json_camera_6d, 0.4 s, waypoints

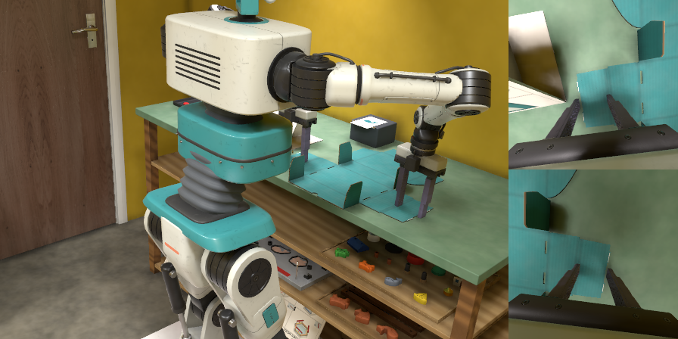R 426 102 1579, -7 90 43, 64 37 -68, 65. L 136 -47 1893, -1 93 37, 64 29 -71, 66. Base. Camera 722, 4 -92 -40
{"right": {"position": [0.426, 0.102, 1.579], "rotation": [0.768, -0.230, 0.598, 0.637, 0.371, -0.675], "gripper": 0.065}, "left": {"position": [0.136, -0.047, 1.893], "rotation": [0.767, -0.230, 0.599, 0.642, 0.290, -0.710], "gripper": 0.066}, "base": [0.000, 0.000, 0.000]}

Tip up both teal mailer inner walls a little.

{"right": {"position": [0.420, 0.091, 1.581], "rotation": [0.773, -0.227, 0.593, 0.629, 0.396, -0.669], "gripper": 0.064}, "left": {"position": [0.144, -0.052, 1.882], "rotation": [0.773, -0.227, 0.592, 0.634, 0.266, -0.726], "gripper": 0.064}, "base": [0.000, 0.000, 0.000]}
